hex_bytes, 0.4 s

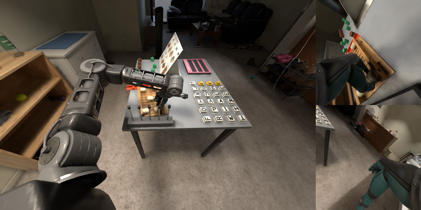R 409 395 -280, 0 100 0, 89 0 45, 96, tips 15 -12 123, 21 106 124, 4 106 125, -13 107 122. L 0 508 427, -39 87 -31, 17 -26 -95, 17, tips 16 -24 125, 15 -68 125, 7 -45 63, -10 -43 56. Base. Head 63 49. Camera 557, 0 75 66, 100 0 0

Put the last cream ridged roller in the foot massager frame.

8008008008008008000008008008008008008008008008008008008008297F2828800800800F947F17FB7F6800800800800800800800800800800800800800800
